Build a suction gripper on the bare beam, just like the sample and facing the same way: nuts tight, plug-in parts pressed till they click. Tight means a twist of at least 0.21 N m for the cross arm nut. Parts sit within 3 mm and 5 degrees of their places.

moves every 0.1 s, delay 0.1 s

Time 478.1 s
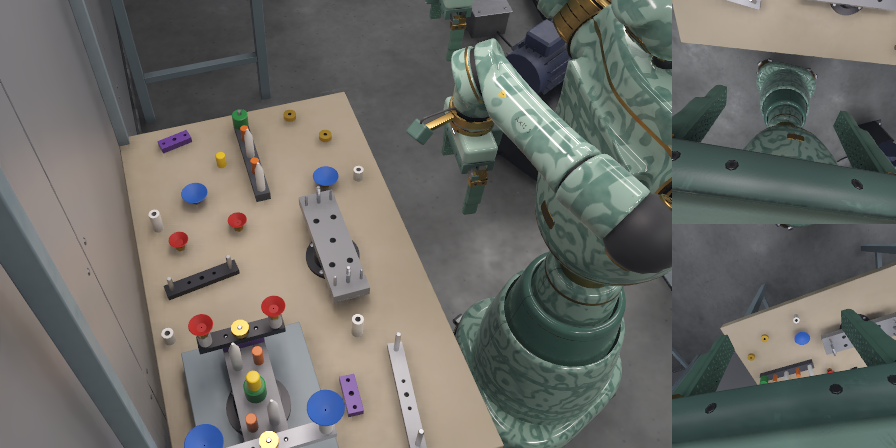C554 R556715512500600499517499401110e574688576 L555716425500600500484500599110e595668366

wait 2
L499500501501500501500
L496501502501500502500
R501499500 L494502504502500503500
R501499500 L491503506503500505500e500500500
L488504507504500507500e500500500
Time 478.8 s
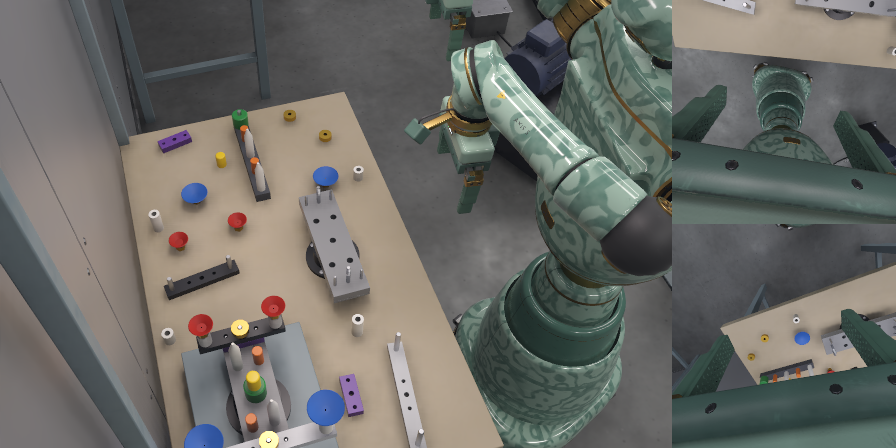C554 R556715512500600499517499401110e574688576 L553717426496600502484497599110e594668365

L485504509505501508500e499502499
L482504511506502509500e498504498
L478503513507503512500e498505497
L476502515508503514500e498506496
L474500516509505515500e497506497
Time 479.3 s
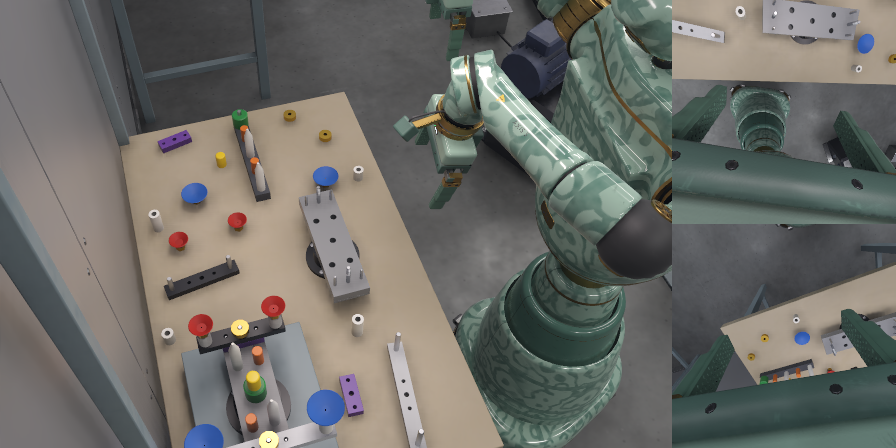C554 R556715512500600499517499401110e574688576 L543719432479597513489485598110e594670365

L471497518509506517500e497506497
L469494521509508520500e497507497
L470490524510510522500e497508496
L472486525510513524500e498508495
L475481527510515526500e498508495
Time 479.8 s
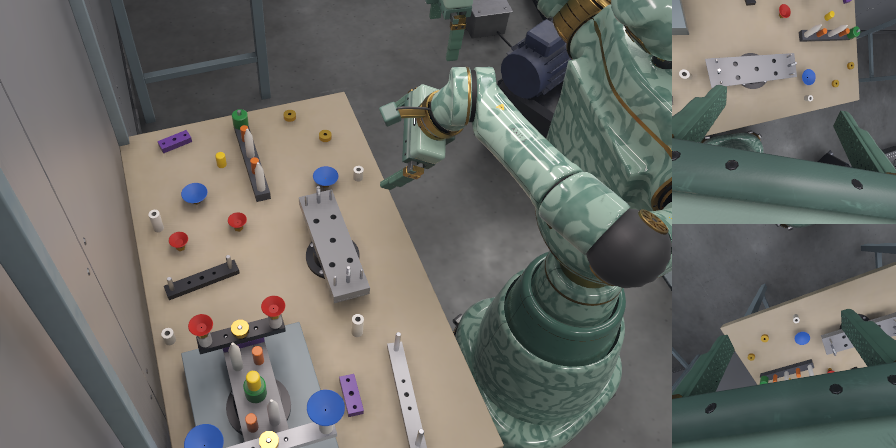C554 R556715512500600499517499401110e574688576 L527716444452581534511468594110e591673364

L480478530510517527500e497509495
L486474533510520528500e497509495
L494471534509523530500e497510495
L505470534508525532500e497511495
L516470535508527532500e497511495
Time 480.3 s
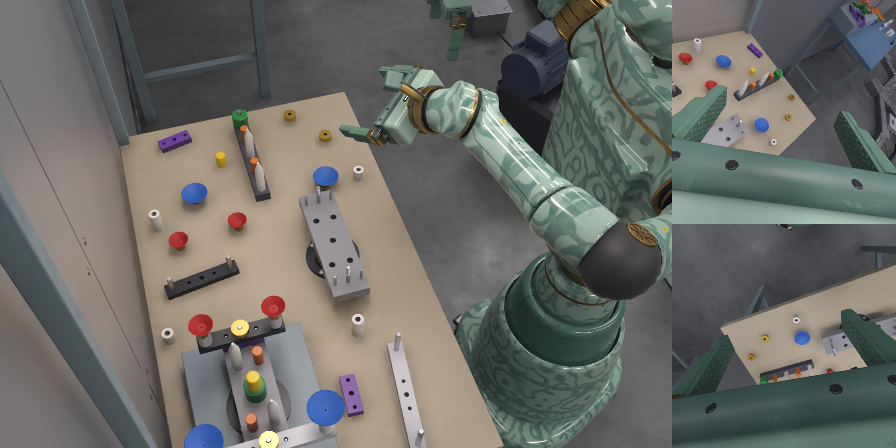C554 R556715512500600499517499401110e574688576 L519703461438544566560472575110e590677362

L528473534508529532500e496512496
L539477530507531532500
L550482526505533533500
L557486520504533534500e497511496
L562492513502534535500e497510497
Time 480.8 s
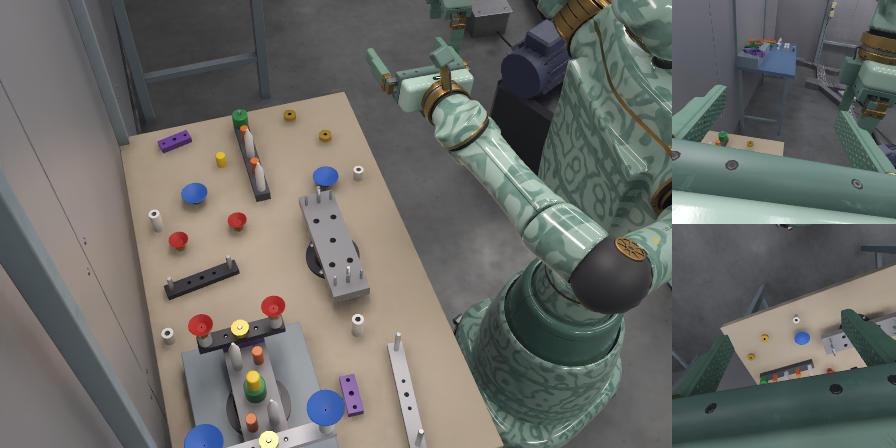C554 R556715512500600499517499401110e574688576 L539691477471505596595514528110e588682361

L561498506499533535500e498505499
L557505500497531535500e499502500
L552512494495530535500e499499502
L545518489492528534500e500496503
L536522484490527533500e501493503
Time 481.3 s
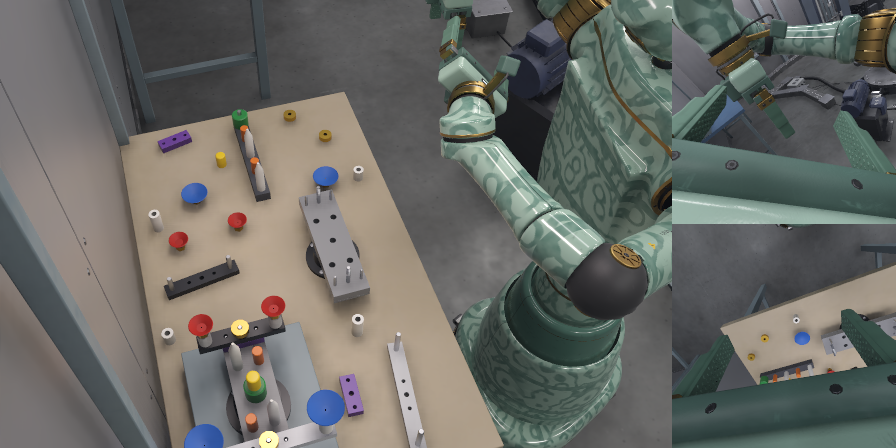C554 R556715512500600499517499401110e574688576 L569693477525510596567570475110e588685360

L526525479488525532500e500494504
L517527476486523530500e500494504
L508529473484520528500e501492505
L501528470482518526500e501492505
L494525468481515524500e502492504
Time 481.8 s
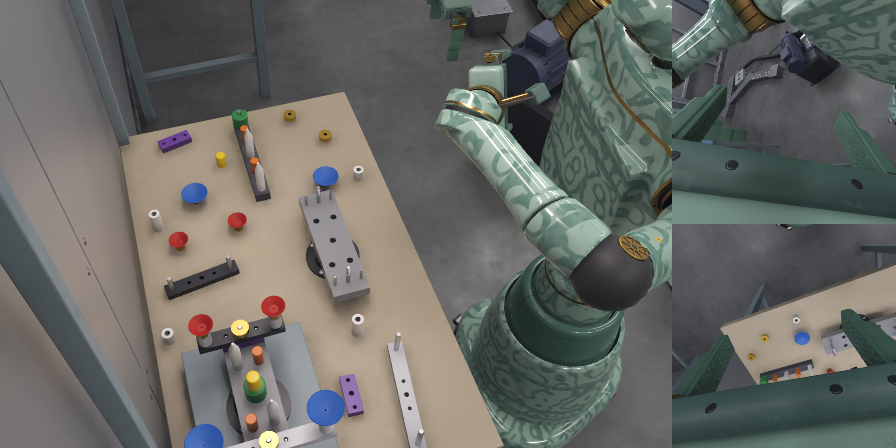C554 R556715512500600499517499401110e574688576 L578708464545552573505580440110e588681361

L488522467480513522500e502492504
L484518467480511520500e502492504
L481513467481508518500e502493503
L480509468482506517500e502493503
L480505469482504515500e502493503
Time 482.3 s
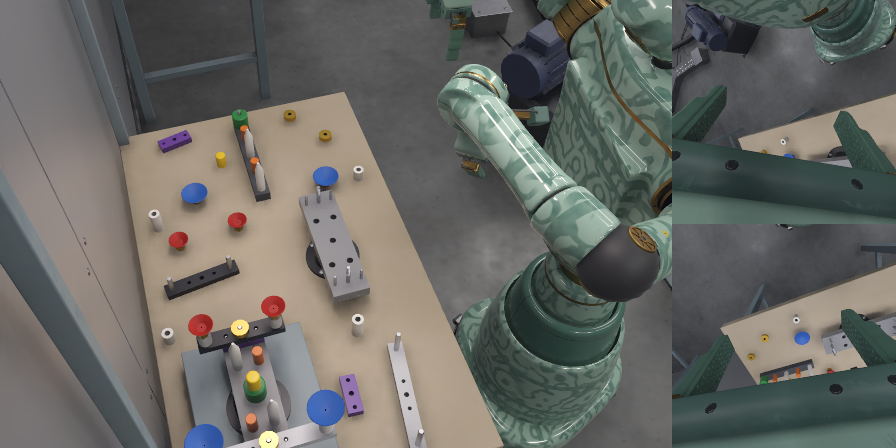C554 R556715512500600499517499401110e574688576 L570718447530586541465550420110e589678362

L481502472483503513500e501495503
L482499474485502511500e501495503
L483497477487500510500e502495502
L485496479488499509500e502495502
L488495482489499508500e501497502
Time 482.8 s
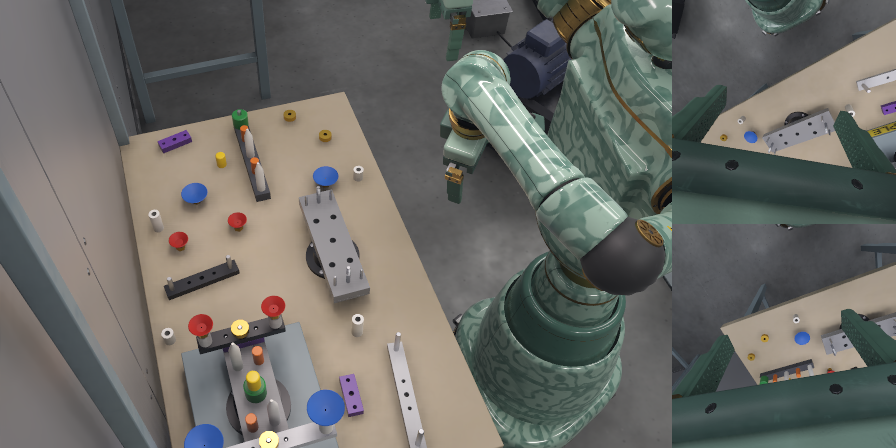C554 R556715512500600499517499401110e574688576 L560719433511598515455518412110e590676363

L490495485491499507500e501497502
L492495488493498505500e501497502
L494496491495499504500e501496502
L496497494496499503500e500498501
L498498496
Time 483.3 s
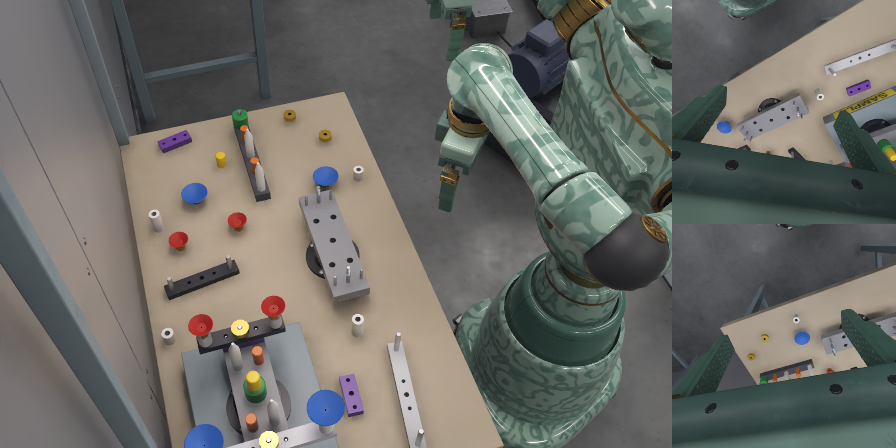C554 R556715512500600499517499401110e574688576 L555716426501600502456502410110e591674364

hold
hold
L501499500
hold
hold
hold
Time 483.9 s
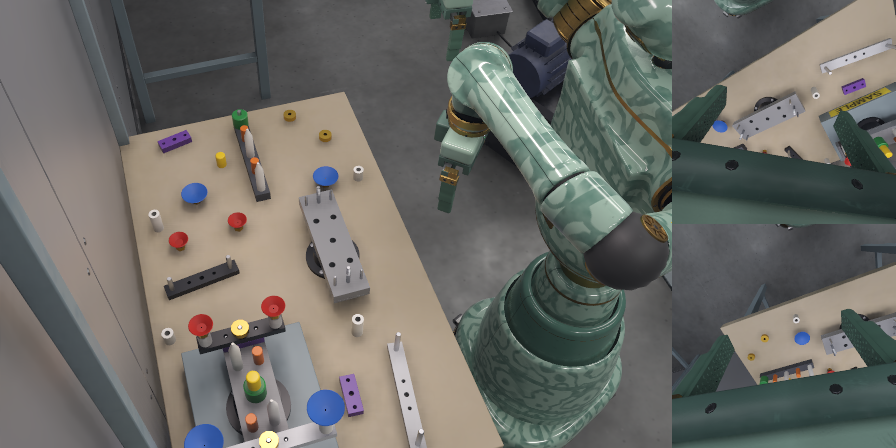C554 R556715512500600499517499401110e574688576 L555716425500600500457500410110e591674364

hold
B502499500
B506498500
B509497500
B512495500
B515494500
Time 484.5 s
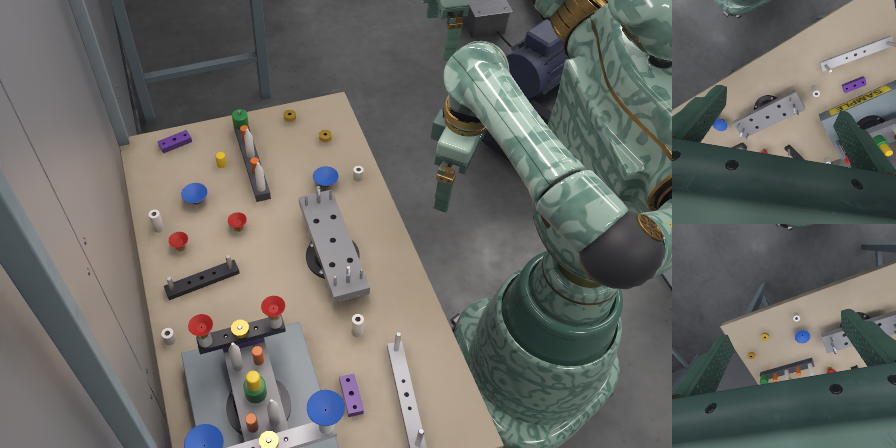C554 R554715512500600499517499401110e572688577 L553716425500600500457500410110e589674364

B518493500
B520492500
B522491500
B524491499
B526490499
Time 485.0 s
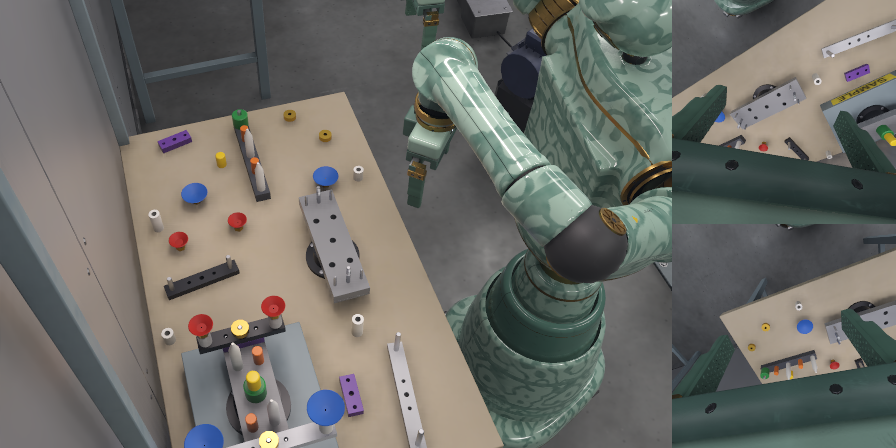C554 R543715514500600499517499401110e561688579 L542716428500600500457500410110e578674367

B527489500
B528489500
B528489500
B528489500
B528489500
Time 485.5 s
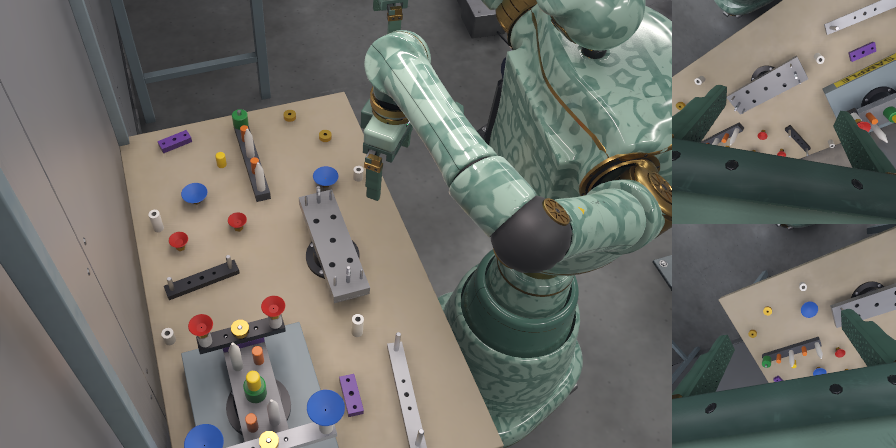C554 R528715518500600499517499401110e546688582 L527716431500600500457500410110e563674370

B527490500
B526490500
B525491500
B523491500
B520492499
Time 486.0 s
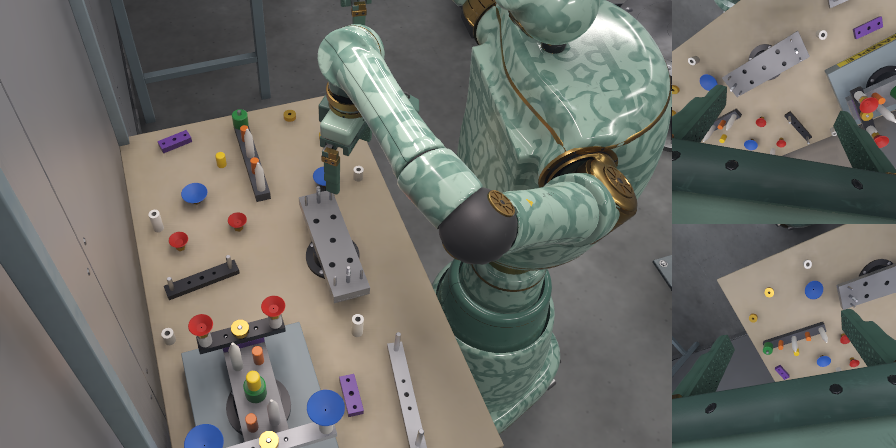C554 R513715521500600499517499401110e531688585 L511716434500600500457500410110e547674373

B518493499
B515494500
B512495500
B509497500
B506498500
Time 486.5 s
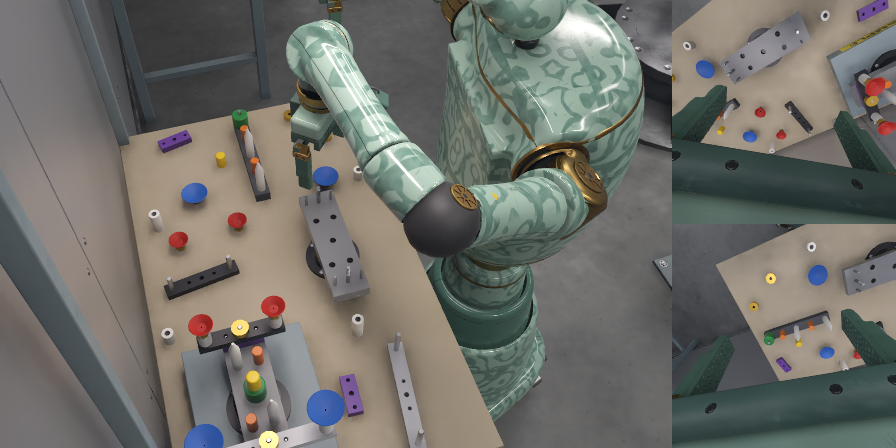C554 R503715523501600499516499401110e521688588 L502716437500600500457501410110e538674375

hold
hold
hold
R501501500 L501502500
R499508500e500506500 L499508500e498508499
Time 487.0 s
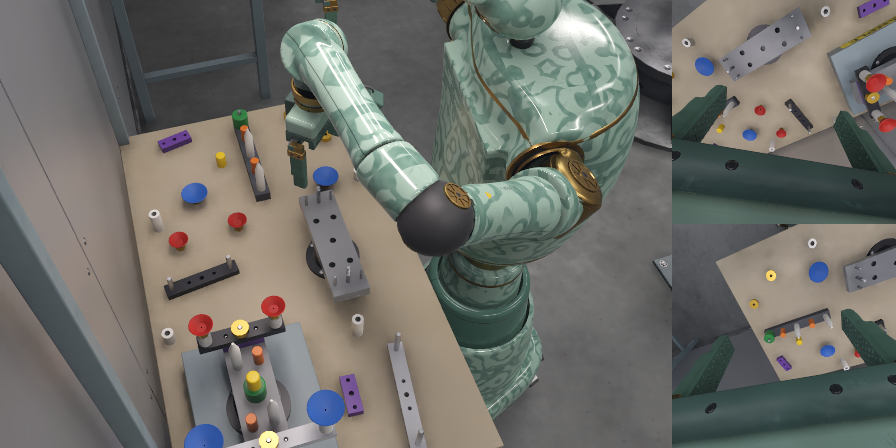C554 R502715523500600499516499401110e520688588 L500716437500600500457500410110e536674376

R499517500e499513501 L499516500e496517499
R499523500e498519501 L499523500e495522498
R499526500500500499500e497522502 L499526500e494524497
R500523500e496522501 L500523500e495522497
R502519500500500500500e496521501 L501519500e495521498
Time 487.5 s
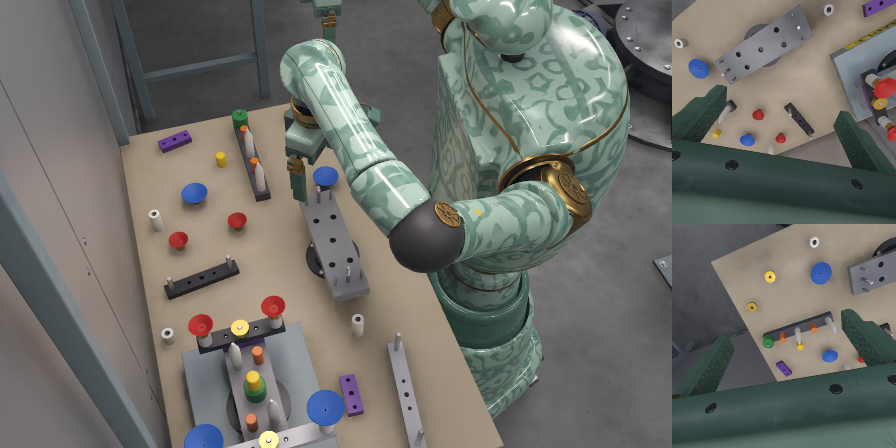C554 R501725523501600499516499401110e519695589 L500726437500600500457500410110e534683374

R502517500e497519501 L502517500e496520498
R502512500e497516500 L502512500e497516499
R502504500 L502503500
hold
R502499500500500501500
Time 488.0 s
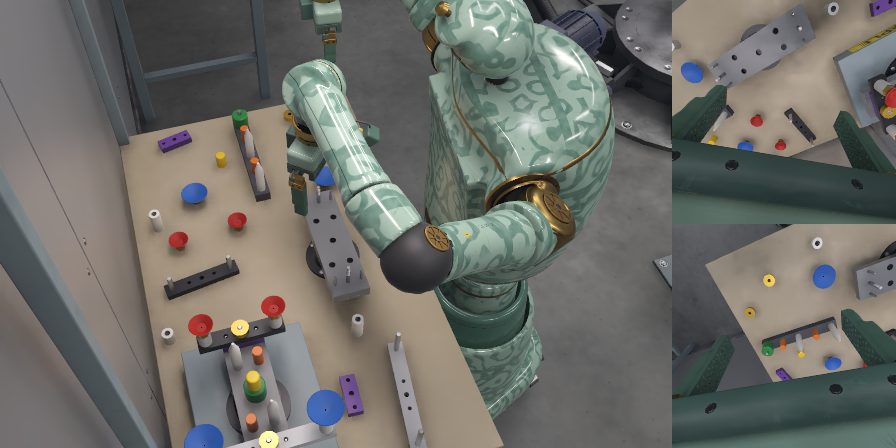C554 R501733523501600499516499401110e517704589 L500733437500600500457500410110e532692373

hold
hold
R491507501500508499500 L505510492500504500500
R481515501500518498460 L511519482501508501460
R470524501500528498460 L517529471501512502460
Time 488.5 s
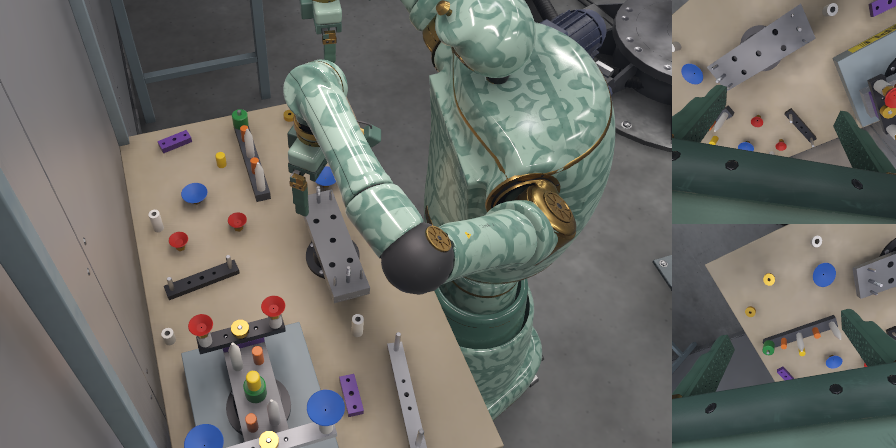C554 R500734524501600499512499401110e517705589 L501735436500600500455500411110e533692372

R462530501500536498460 L521536463502516503460
R457534502499541498478 L525538459502518503471
R455534502499543498500 L527536457502519502500
R455534502499544499500 L527535457502519502500
R454533501498544499500 L527534456502519502500
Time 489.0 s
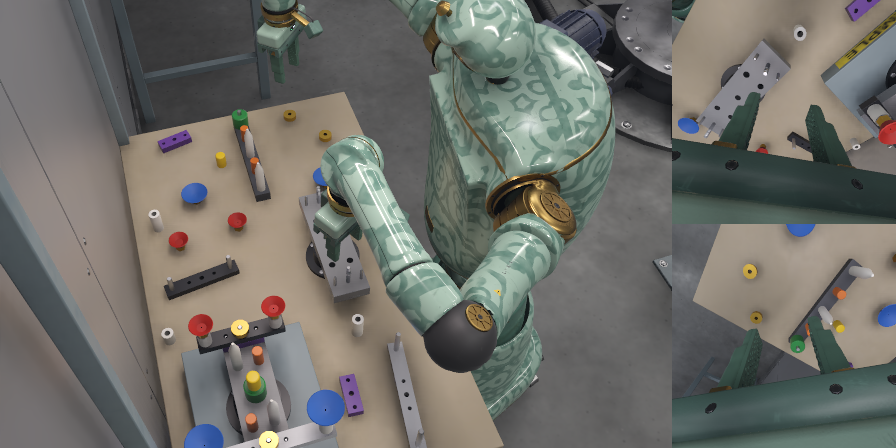C554 R480750525505600497448500415048e511714587 L513753416496600504430500428048e548707350

R454533501498543499500 L527534455502519502500
R454533502498543499500 L528534455503520501500
R453533502497543500500 L528534455503520501500
R452532502497544501500 L528533456502519501500
R452532502498544502500 L527531458502518501500
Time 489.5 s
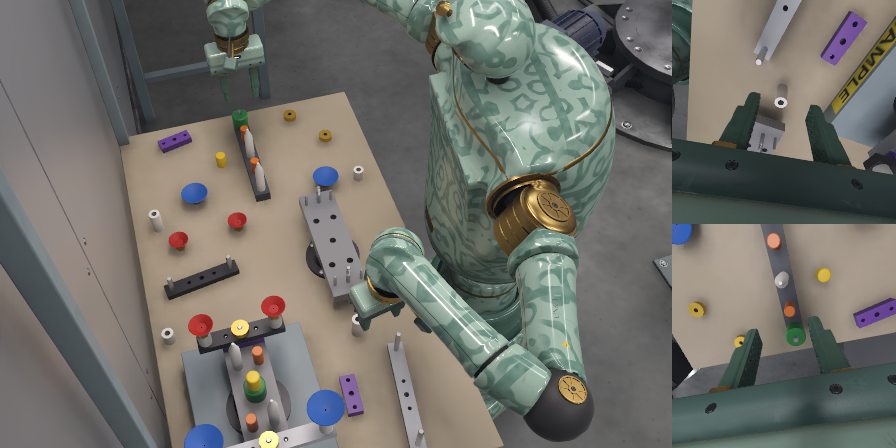C554 R455768526503599490402501479048e504726581 L527772393495599512409500458048e582726337

R452533502498543502500 L525529462502517501500
R452533502497543502500 L519522471501513500500
R453532503497543502500 L512514480501508500500
R455531503498540503500 L505507490
R460527502499536503500 L502502496
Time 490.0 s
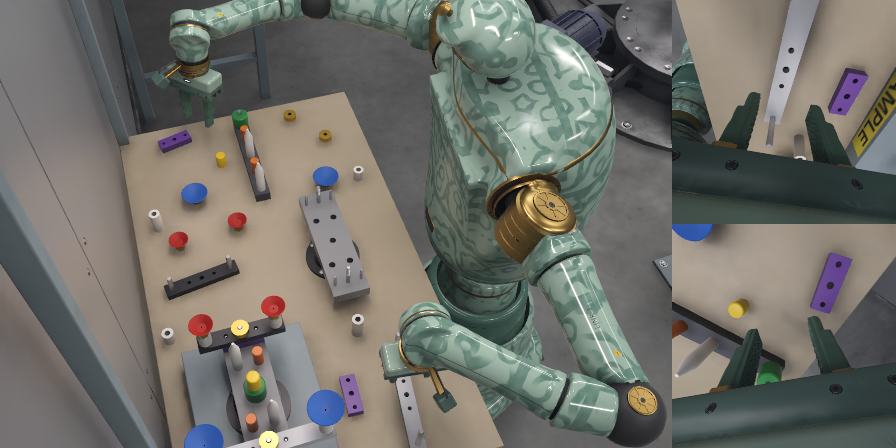C554 R429786527493599487418501557048e496737568 L539785376497598517401499484048e607735340

R470520502499527502500
R481513501500518502500 L500499500
R490506501500509502500
hold
hold
